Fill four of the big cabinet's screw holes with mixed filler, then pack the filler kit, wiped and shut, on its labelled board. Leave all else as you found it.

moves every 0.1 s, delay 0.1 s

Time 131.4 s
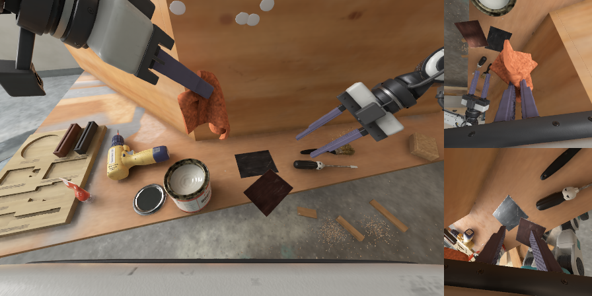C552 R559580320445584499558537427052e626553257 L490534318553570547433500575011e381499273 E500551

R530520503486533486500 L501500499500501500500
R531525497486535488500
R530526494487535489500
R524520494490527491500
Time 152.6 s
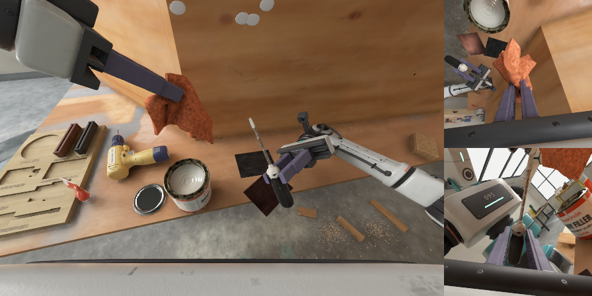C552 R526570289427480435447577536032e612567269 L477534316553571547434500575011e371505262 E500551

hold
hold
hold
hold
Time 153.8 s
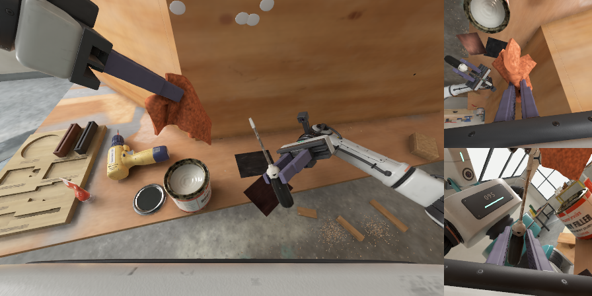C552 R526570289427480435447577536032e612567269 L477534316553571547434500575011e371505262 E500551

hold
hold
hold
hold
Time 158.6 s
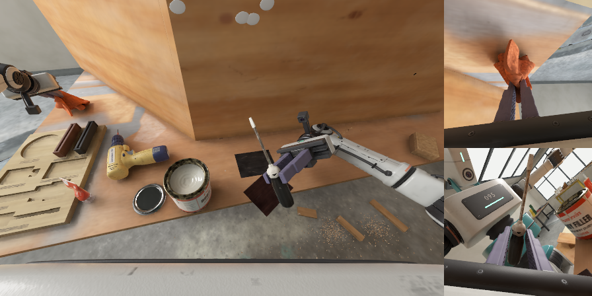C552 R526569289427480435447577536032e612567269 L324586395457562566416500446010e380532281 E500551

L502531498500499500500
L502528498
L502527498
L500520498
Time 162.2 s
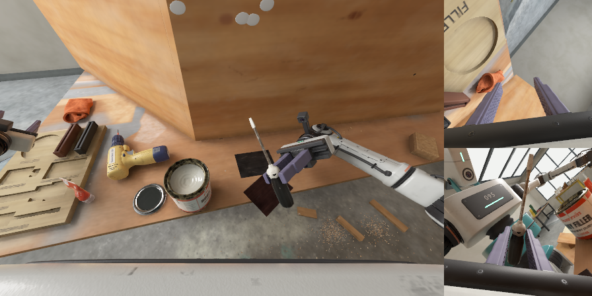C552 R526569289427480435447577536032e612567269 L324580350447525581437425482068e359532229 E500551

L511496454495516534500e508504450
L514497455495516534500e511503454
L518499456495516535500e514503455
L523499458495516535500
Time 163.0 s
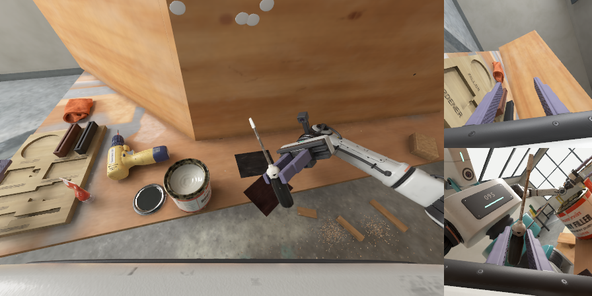C552 R526570289427480435447577536032e611567269 L343577312483497598535406503068e368531192 E500551

L541503466495516535500e511480484
L541506467496516535500e511483486
L542512469495516534500e510485489
L543518472495515532500e510488489
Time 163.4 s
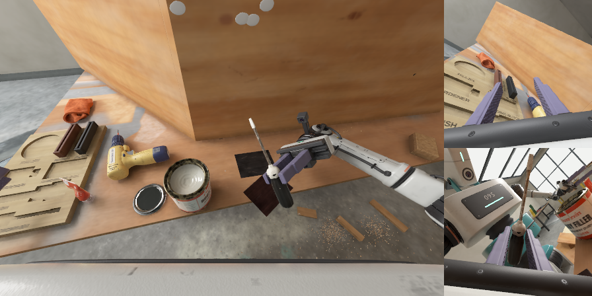C552 R526570289427480435447577536032e611567269 L362579297508502600577437495068e373522185 E500551

L544524474496514531500
L544528476496514530500e504492497
L544530478495514529500e500488503
L538528480496512525500
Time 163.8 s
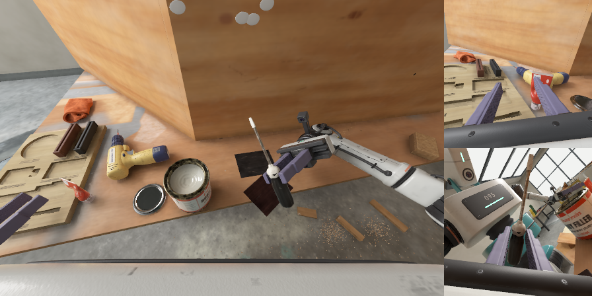C552 R526569289427480435447577536032e612567269 L381590286525515596595477479068e377518181 E500551

L527521485497509518500
L516512491498505511500
L507505496499502505500
hold
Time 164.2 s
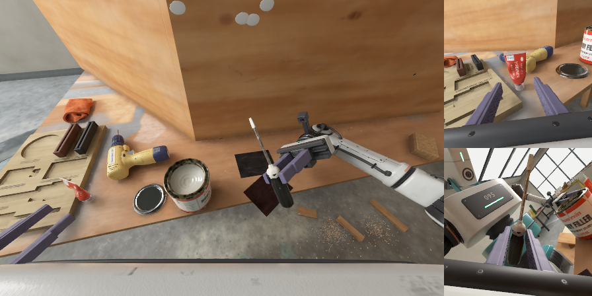C552 R526570289427480435447577536032e612567269 L392597280530525592595500469068e378516179 E500551

hold
hold
L503505512499501500500
L507509524
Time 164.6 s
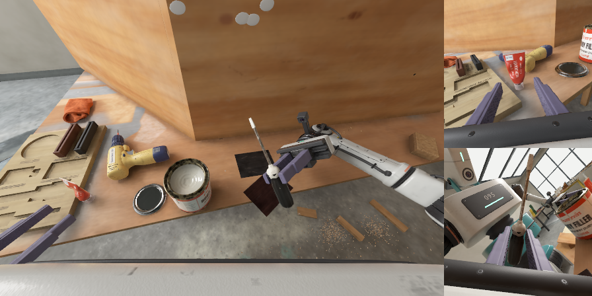C552 R526570289427480435447577536032e611567269 L392598281530526592595500469068e378516179 E500551

L508509526
L507507521
L505504515
L503502510
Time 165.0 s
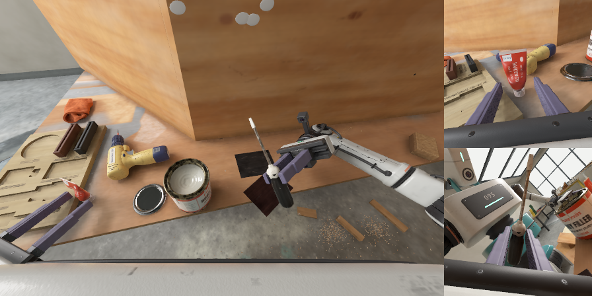C552 R526570289427480435447577536032e612567269 L396601291531526592595500468068e374524183 E500551

L502501505
hold
hold
L500500499500500500496
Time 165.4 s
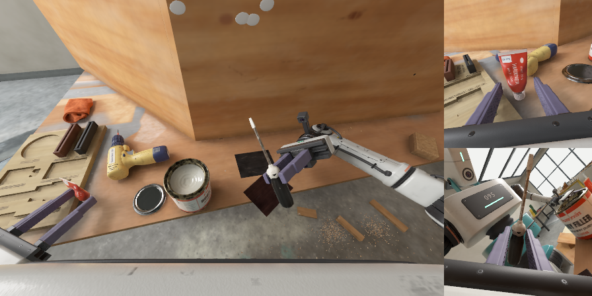C552 R526570289427480435447577536032e611567269 L396602293531526592595500468068e373526184 E500551

hold
hold
hold
hold
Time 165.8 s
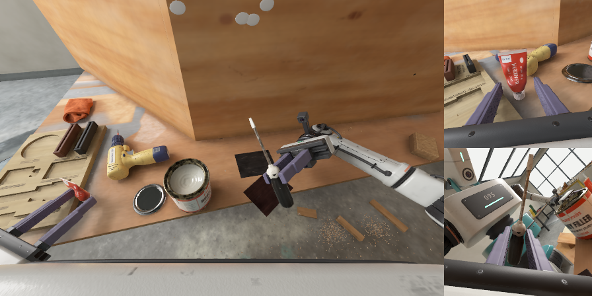C552 R526570289427480435447577536032e612567269 L396602293531526592595500468068e373526184 E500551

hold
hold
L500500500500500500496
hold
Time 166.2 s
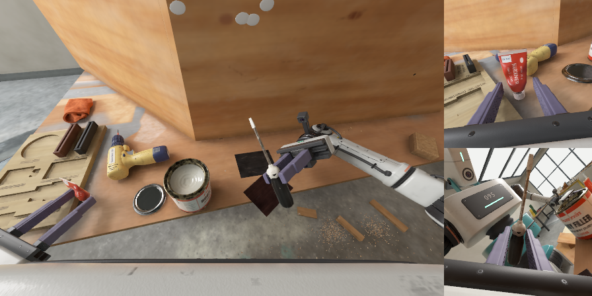C552 R526570289427480435447577536032e612567269 L396602293531526592595500468060e373526184 E500551

L500500500500500500496
hold
L500500500500500500496
hold
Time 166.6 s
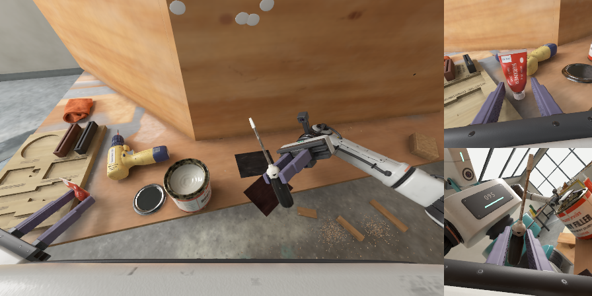C552 R526570289427480435447577536032e612567269 L396602293531526592595500468052e373526184 E500551

L500500500500500500496
hold
L500500500500500500496
hold
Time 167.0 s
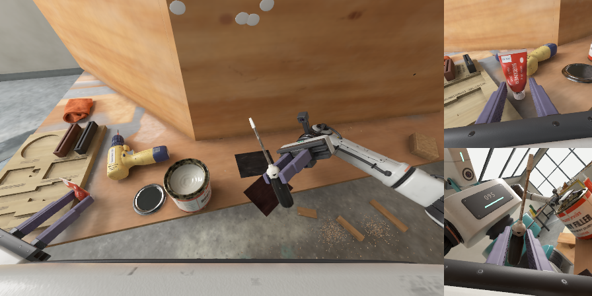C552 R526570289427480435447577536032e612567269 L396602293531526592595500468044e373526184 E500551

L500500500500500500496
hold
L500500500500500500496
hold
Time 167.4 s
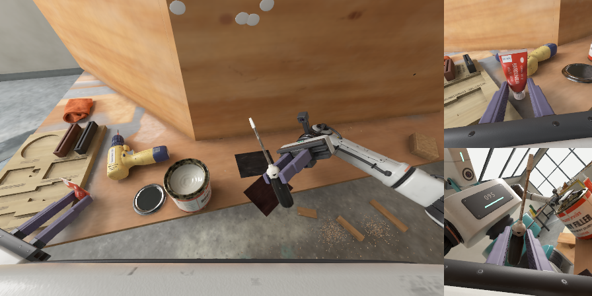C552 R526570289427480435447577536032e612567269 L396602293531526592595500468039e373526184 E500551

L500500500500500500496
hold
L500500500500500500505
hold
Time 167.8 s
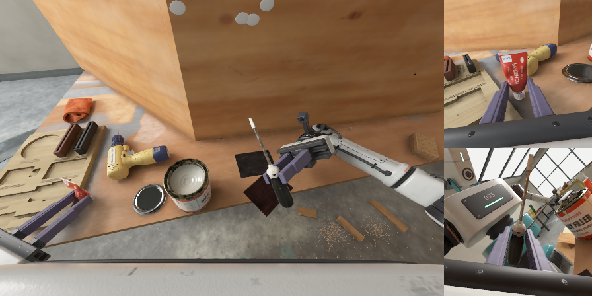C552 R526570289427480435447577536032e612567269 L396602293531526592595500468039e373525184 E500551

hold
L500492500
L499482501
L497471501498498499500
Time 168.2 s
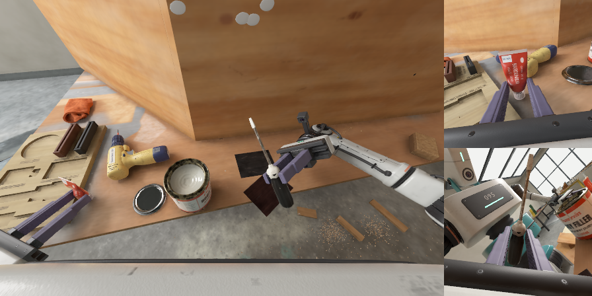C552 R526570289427480435447577536032e612567269 L396599293531526592595500468039e373524184 E500551

L492466500496495496500
L481475500492489491500
L471488502487484487500
L465497502484480485500
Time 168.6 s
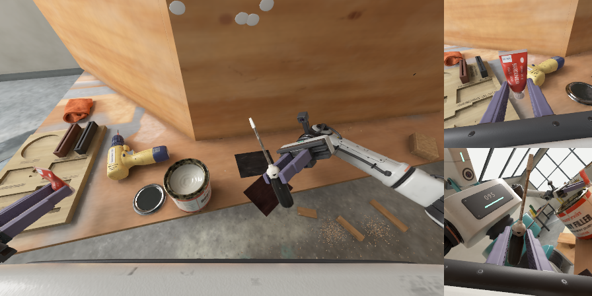C552 R526570289427480435447577536032e611567269 L390588293522534591597488481039e378511181 E500551

L462502500482478484500
L462502499481478484500
L463502499481479484500
L466502499483480485500e501460539
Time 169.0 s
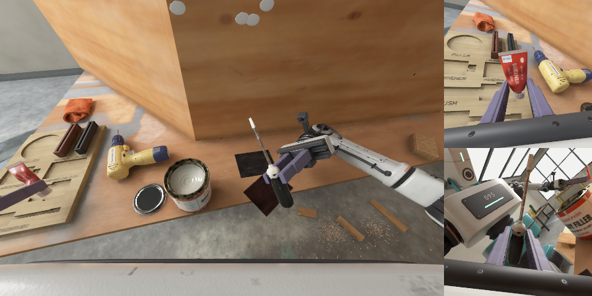C552 R526570289427480435447577536032e611567269 L374588294505557582591464520039e380497186 E500551

L468501500485481486500e504462545
L471500502486481487500e507462555
L475501505486482487500e510465565
L477502506486483487500e514472570
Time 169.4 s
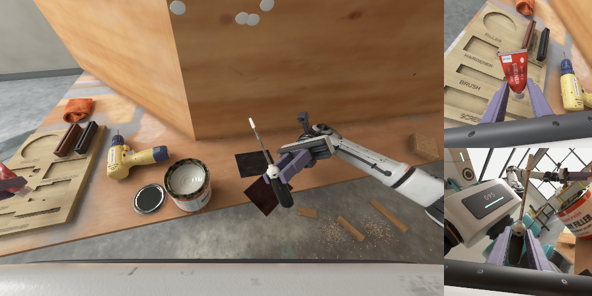C552 R526569289427480435447577536032e612567269 L360588294497575566571455554039e382478208 E500551

L479501508487484488500e517481570
L482501510487485488500e516491564
L483501511487485488500e510500550
L482501512486483488500e503507540
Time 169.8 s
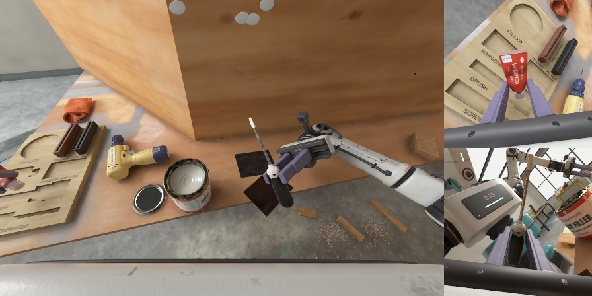C552 R526569288427480435447577536032e611567269 L351589299498588548548459578039e390469239 E500551

L481500513486482487500e501513539
L480500515485480486500e500522547
L479500518483479485500e497533552
L480499518483480485500
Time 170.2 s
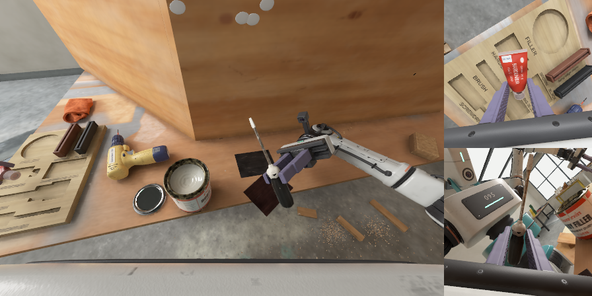C552 R526569289427480435447577536032e611567269 L343589305507596526515473595039e391475259 E500551

L483500515486482487500
L485500514488484489500
L489507511491488491500
L493516508494492494500
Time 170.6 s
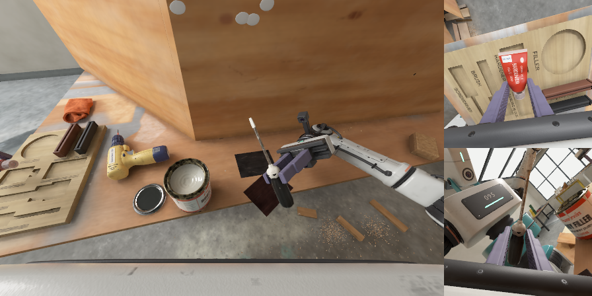C552 R526569289427480435447577536032e612567269 L335589312522597507487496599039e385495275 E500551

L495518505498495497500
L498515502
L500509500
hold
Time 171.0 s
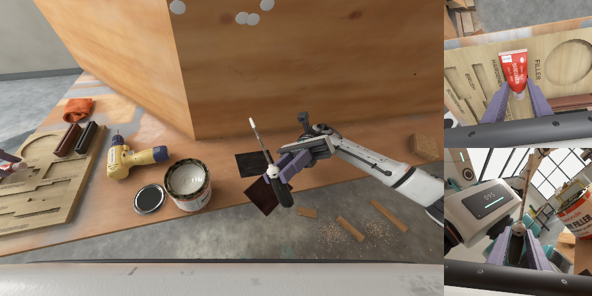C552 R526569289427480435447577536032e612567269 L334597313526596505481500598039e380508277 E500551

hold
L500499500499500500500
hold
L501502500
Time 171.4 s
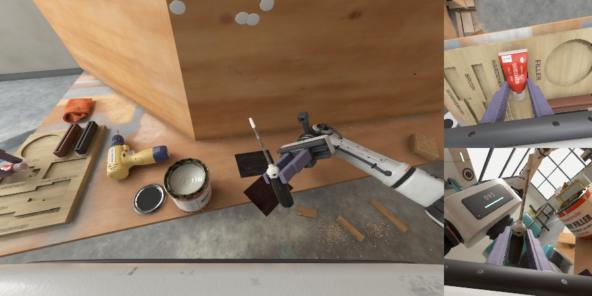C552 R526569289427480435447577536032e612567269 L334597313526597505481501598039e380508277 E500551

L505507500
L507511500
L505512500
L502511499
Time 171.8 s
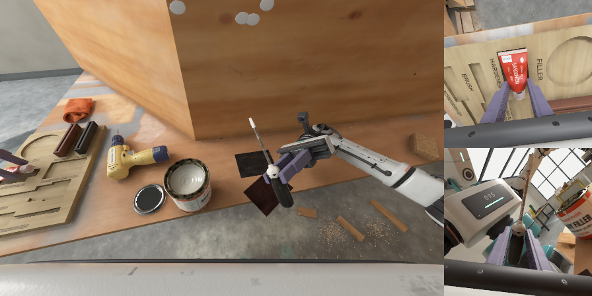C552 R526569289427480435447577536032e611567269 L336600313525597505481501598039e381508278 E500551

L500508500
L500504500
L500501500
hold
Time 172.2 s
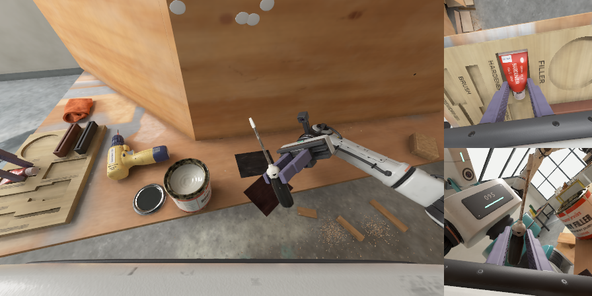C552 R526569289427480435447577536032e612567269 L336603313526597504481501598039e381510279 E500551

hold
L500500500500500500514
L500500500500500500511
hold
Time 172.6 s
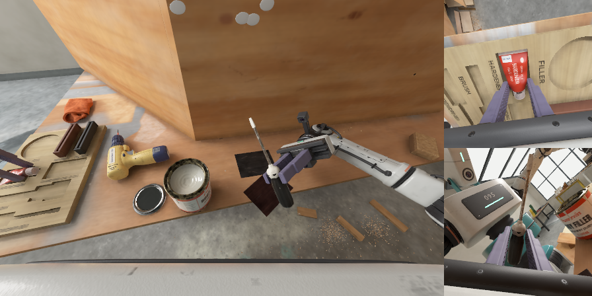C552 R526569289427480435447577536032e612567269 L336603313526597505481500598039e381510279 E500551

hold
hold
hold
hold
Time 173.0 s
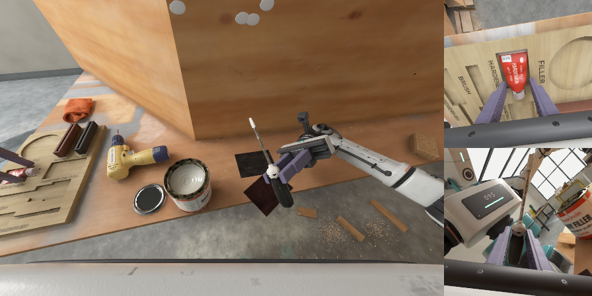C552 R526569289427480435447577536032e612567269 L336603313526597505481501598050e381510279 E500551

hold
hold
hold
L500495500
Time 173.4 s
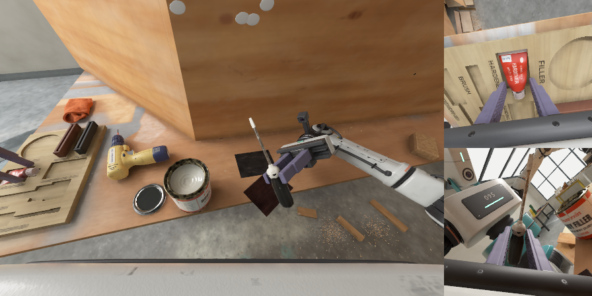C552 R526569289427480435447577536032e612567269 L336603313526597505481501598050e381510279 E500551

L500484500
L500476500
L500475500
L500481500
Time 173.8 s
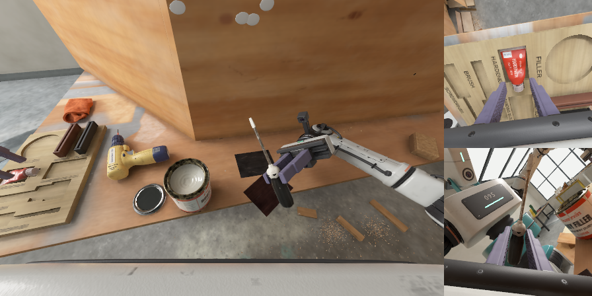C552 R526569289427480435447577536032e611567269 L336596313525597505481500598050e382506278 E500551

L500491500
hold
hold
L500497503503498498505
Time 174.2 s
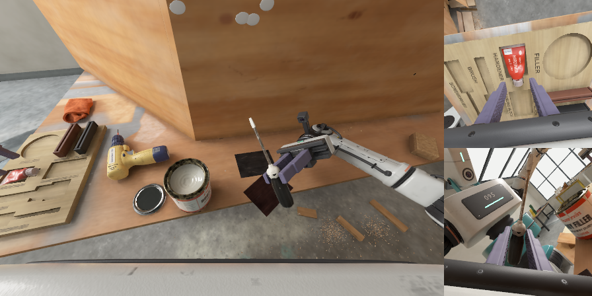C552 R526569289427480435447577536032e612567269 L336592313525597505481500598050e383504278 E500551

L501493506508495495500
L501488510514491491500
L501484512519488487500
L501481514521487486505
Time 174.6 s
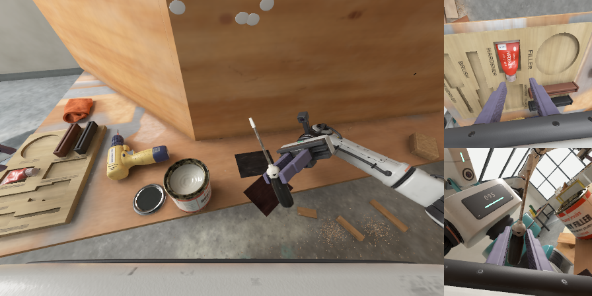C552 R526569289427480435447577536032e611567269 L337588316534591522470488595054e379502273 E500551

L501480514522487486497
L501479514522487486500
L500478514522487486500
L499478514521487486500
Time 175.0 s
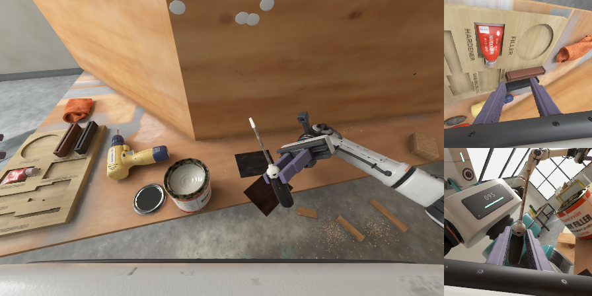C552 R526569289427480435447577536032e612567269 L337579323544569558447468578052e371501258 E500551

L498477513521487486500
L497477512522487486500
L497477511522487486500
L497477510521486486500
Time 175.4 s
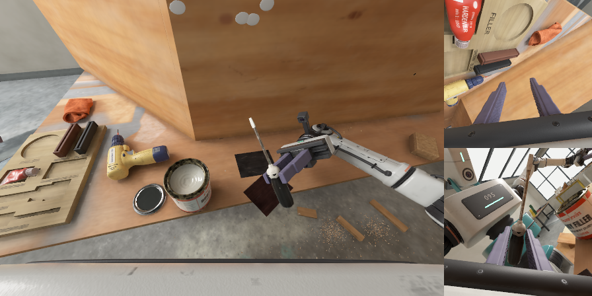C552 R526569289427480435447577536032e612567269 L336568328541535584425460553052e366503246 E500551

R499499500 L498476511521486485500
R493496502497502499500 L500477511519487483500
R483491504493505497500 L503479510517487480500
R471484507487509495500 L508480511515488476500
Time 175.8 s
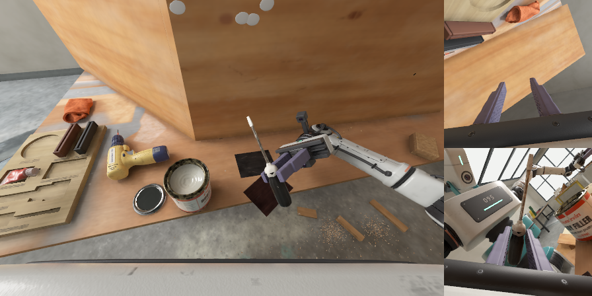C552 R523568289425479437449579534032e612567269 L336558333525499597408470524052e363507237 E500551

R461477510483513493500 L512481512513489473500
R455475512481514492500 L515483512512489470500
R454475512480515492500 L517484512511490468500
R454475512479515492500e506493498 L517485513510490467500
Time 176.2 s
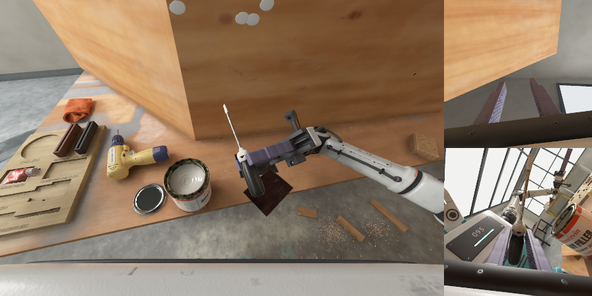C552 R505558294413474458463591520032e613566267 L342550339501474597401510503052e362508232 E500551

R455476513479515492500 L517485512510490467500
R455477513479515491500 L517486512510491468500
R455478513479515491500 L516487512510491468500
R456481515479516491500 L517488511509490468500
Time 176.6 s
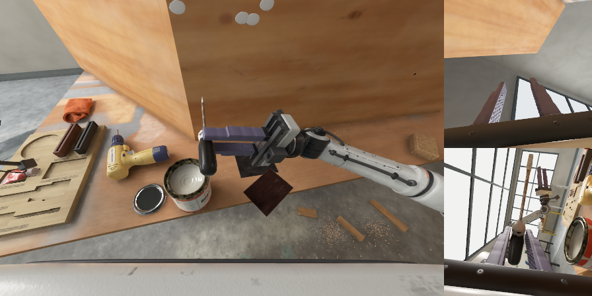C552 R485548299404477486477597496032e614564268 L349543344471467590419558495052e361513230 E500551

R457486517479516491500 L519490510508491468500
R458494521479515492500 L525492509504493470500
R459502524479515491500 L531494508499495472500
R461510527479515491500 L539497506493499475500
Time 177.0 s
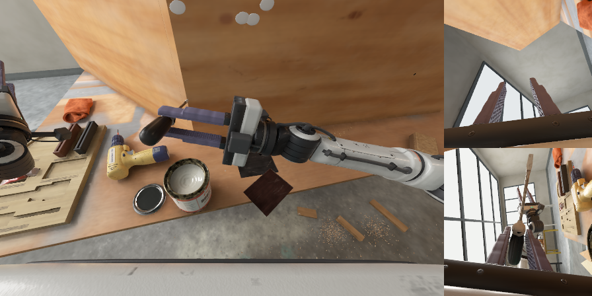C552 R466543308402489515485594469032e607557280 L360539348446480582456589492052e359527232 E500551

R462517530479516490500 L547499504488503478500
R462521531478516490500e452486531 L552500501484506480500
R462523532478516490500e447487527 L555502499482507481500
R463523531478516490500e444483523 L555505494479508486500
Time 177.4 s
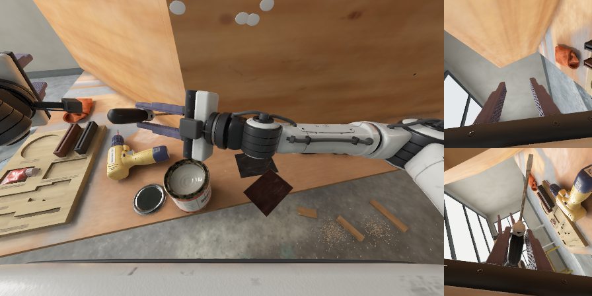C552 R449551321408512537487581442032e589550295 L381538349448516584487596474052e361541241 E500551

R465521529479515491500e444480518 L553507489478509491500
R472516523483512493500e453484511 L542506486480507495500
R479512517488509495500e464488506 L531507486483506499500
R483510514490508496500 L525507487485505501500e509486524
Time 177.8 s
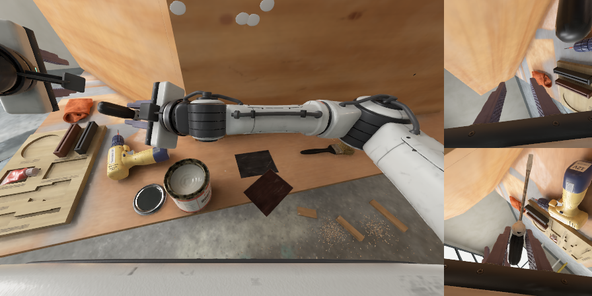C552 R435560332419535548482563424032e566543303 L402540344462547580494585447052e370550263 E500551

R484510513490507496500 L524506486486505501500e500466514
R487506510493506496500 L524506484486505502500e496452507
R491504506495504497500e488495500 L524507483484505502500e498450505
R493504505496503499500e488497500 L524508482484506502500e503454506
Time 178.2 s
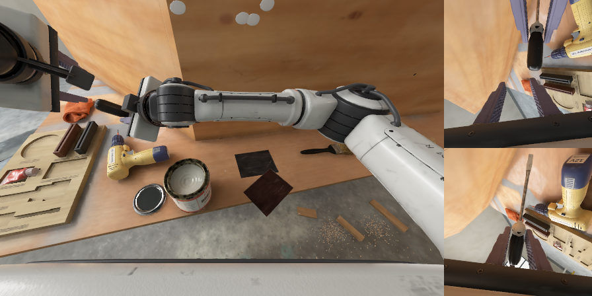C552 R429563337427546550478554419032e554538304 L414543337466562570486571431052e372537271 E500551

R495503505497503499500 L523507483484506502500e508461507
R497501502498501499500 L521506484486505502500e509469508
L516504487489504501500e508479506
L508502494e504490502
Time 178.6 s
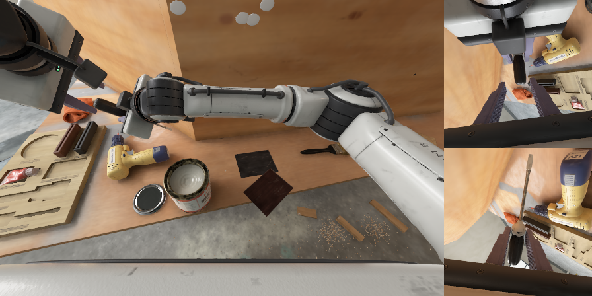C552 R427564339429549550477551417032e550537304 L423546330468575558477553418052e375520274 E500551

hold
L500500500
hold
L499503502
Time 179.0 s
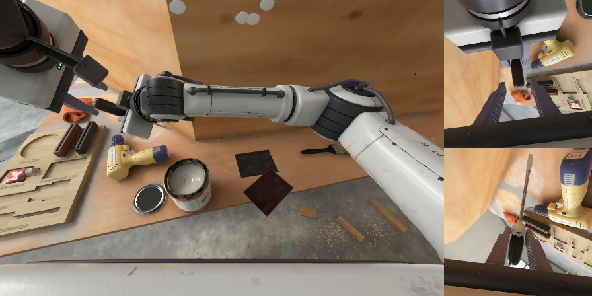C552 R427564339429549550477551417032e550537304 L424546329469577556476551417052e376517275 E500551

L495512507e495502494
L492518512e493501491
L492517512e494499491
L493514510e496499493
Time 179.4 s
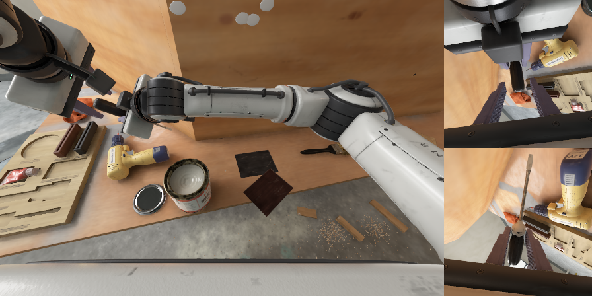C552 R427564339429549550477551417032e550537304 L422552332469577556476550417052e374518273 E500551

L496510507e497502496
L498505504e499501498
L499502502
hold
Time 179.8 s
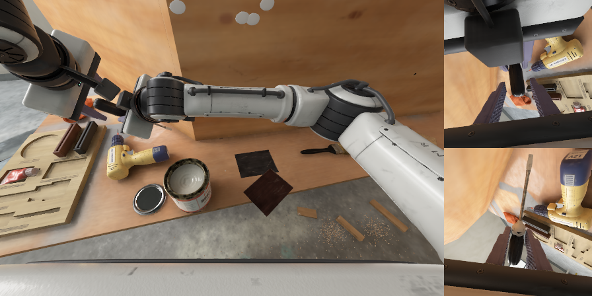C552 R427564339429549550477551417032e550537304 L420555335469577556476551417052e373518271 E500551

hold
L500500500500500500460
L500500500500500500460
L500500500500500500460
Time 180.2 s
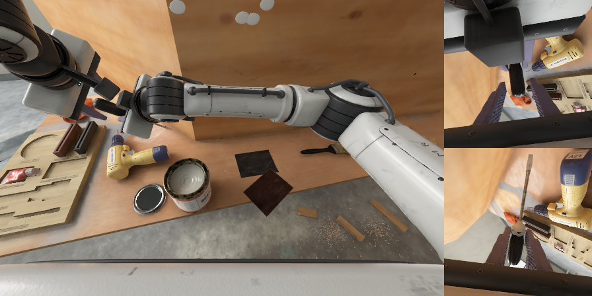C552 R427564339429549550477551417032e550537304 L420555335469577556476551417052e373518271 E500551

hold
hold
L500501499500500500468
hold
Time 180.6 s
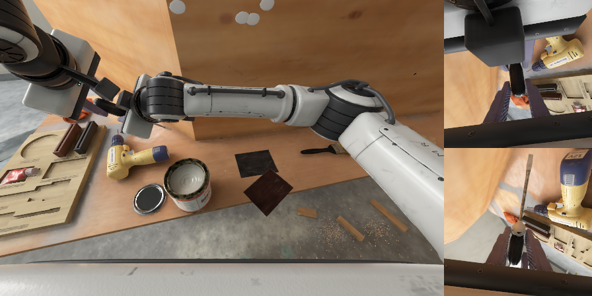C552 R427564339429549550477551417032e550537304 L420555335469577556476551417032e373518271 E500551

hold
hold
hold
hold
